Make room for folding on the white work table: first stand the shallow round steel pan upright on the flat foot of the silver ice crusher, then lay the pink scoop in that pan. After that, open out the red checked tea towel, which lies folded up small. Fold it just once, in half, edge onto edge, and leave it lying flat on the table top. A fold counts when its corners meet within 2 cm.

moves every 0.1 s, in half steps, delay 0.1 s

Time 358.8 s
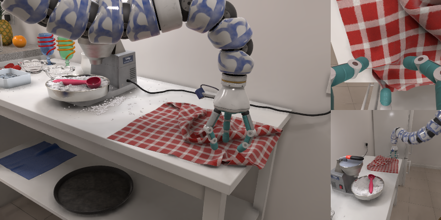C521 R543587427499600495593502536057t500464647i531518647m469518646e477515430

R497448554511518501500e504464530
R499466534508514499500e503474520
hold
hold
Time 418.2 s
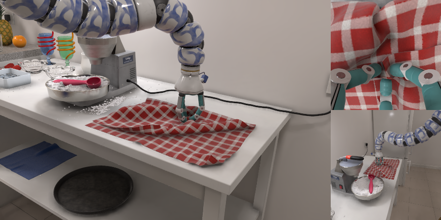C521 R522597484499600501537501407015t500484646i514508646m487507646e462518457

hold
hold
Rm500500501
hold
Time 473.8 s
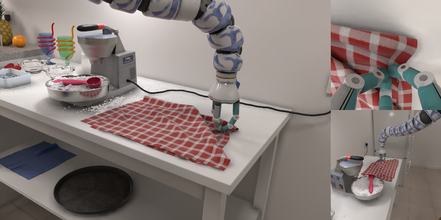C521 R547597466500600500544500410000t500497647i510507647m494503648e488502445

hold
hold
hold
hold
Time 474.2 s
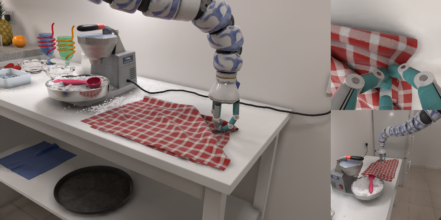C521 R547597466500600500544500410000t500497647i510507647m494503648e488502445

R496488499t500531475i462477464m538478460
R496476499t500514487i477485480m523487478
R494468496501502497500t500483499i503501496m495504495
R492468490501504497500t500470501i520511500m477514499
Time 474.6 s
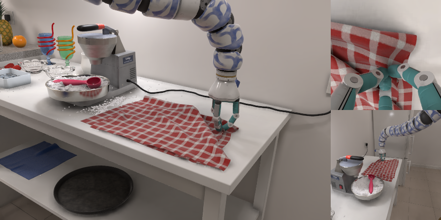C521 R547595466500600500544500410002t500493645i510505645m493503645e487502443

R487476487501506496500t500472501i522514502m474517501
R485486488499510496500t500481500i518511502m480512502
R483494482498512494500t500494499i507504500m492505500
R483496482498512494500t500499500m499501500
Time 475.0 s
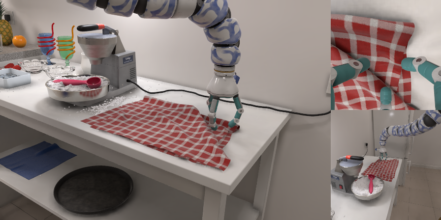C521 R545592464503600499539498408055t500464646i531518646m469518646e485504437

R481496483500510494500
R481498481500510494500
R483498481500512494500
R483496482500512494500
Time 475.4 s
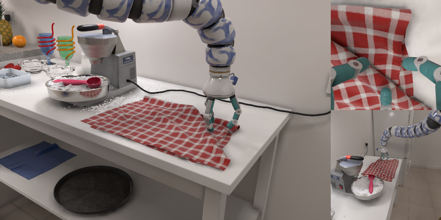C521 R543592461507600498534496406055t500465646i531518646m470518646e482506430

R481498481499512496500
R480498479499510496500
R481496483501510496500
R483498482500512494500
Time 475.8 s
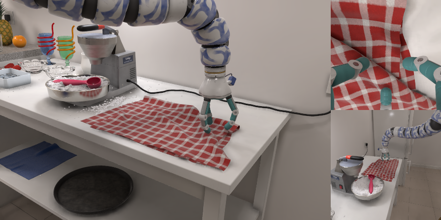C521 R540592459509600498528495404055t500465646i531518646m470518646e480507423

R482500479498512494500
R483498481498512494500
R483496482498510494500
R483498482500512494500
